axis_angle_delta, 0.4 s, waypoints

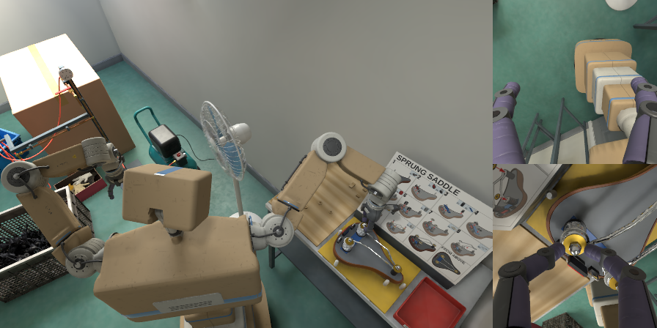R 116 -652 141, 0 0 -100, -97 26 0, 22, tips 0 -20 146, 0 19 146. L 331 238 264, 0 0 -100, 0 -100 0, 126, tips 0 75 146, 0 -74 147. Base. Camera -374 -193 1203, 63 -3 -77, -13 -99 -7

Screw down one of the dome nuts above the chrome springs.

right position: 0.0 0.0 0.0; rotation: 0.00 -0.01 1.00 50.5; gripper: 2.1; thumb: 0.0 0.0 0.0; index: 0.0 0.0 0.0
left position: 0.0 0.0 0.0; rotation: -0.83 0.55 -0.02 0.1
base: 0.0 0.0 0.0
